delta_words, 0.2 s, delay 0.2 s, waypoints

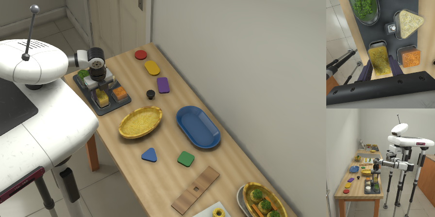R -207 1357 1113, 0 100 0, 83 0 55, 43. Base. Camera 1418, 4 79 61, 100 -5 0

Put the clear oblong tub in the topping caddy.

R left 1 down 3 cw 1 close 11 B500500500
